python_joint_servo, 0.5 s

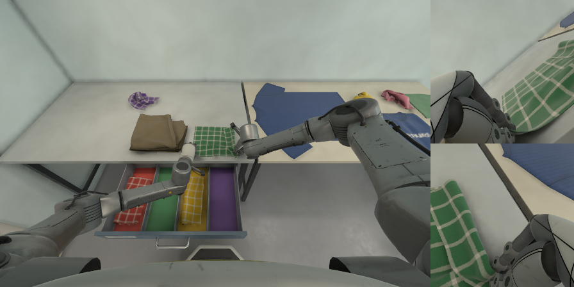R joints 69 37 -110 90 45 -50 152, 655 -121 824, -3 44 -90, 60 -71 -37, 0, tips 17 42 135, 27 54 136, 6 54 135, -12 51 131. L joints 26 32 -70 85 -38 -53 99, 638 117 825, 47 1 -88, -88 8 -47, 0, tips 17 -44 135, 25 -54 136, 6 -51 135, -11 -51 132. Torso joints 859. Base. Head 0 52. Camera 132 0 1551, 62 0 -79, 0 -100 0
right.servo_j([1.201, 0.641, -1.917, 1.567, 0.792, -0.877, 2.649])
right.gripper.move(0.000)
right.move_thumb(0.017, 0.042, 0.135)
right.move_index(0.027, 0.054, 0.136)
right.move_middle(0.006, 0.054, 0.135)
right.move_ring(-0.012, 0.051, 0.131)
left.servo_j([0.461, 0.551, -1.224, 1.480, -0.657, -0.930, 1.719])
left.gripper.move(0.000)
left.move_thumb(0.017, -0.044, 0.135)
left.move_index(0.025, -0.054, 0.136)
left.move_middle(0.006, -0.051, 0.135)
left.move_ring(-0.011, -0.051, 0.132)
torso.move(0.859)
base.move(0.000, 0.000, 0.000)
head.move(-0.002, 0.900)

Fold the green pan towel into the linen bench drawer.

right.servo_j([1.199, 0.641, -1.917, 1.565, 0.792, -0.876, 2.647])
right.move_thumb(0.019, 0.062, 0.127)
right.move_index(0.021, 0.041, 0.130)
right.move_middle(0.006, 0.050, 0.132)
right.move_ring(-0.012, 0.052, 0.132)
left.servo_j([0.460, 0.551, -1.224, 1.481, -0.652, -0.932, 1.715])
left.move_thumb(0.019, -0.063, 0.127)
left.move_index(0.022, -0.042, 0.131)
left.move_middle(0.006, -0.046, 0.132)
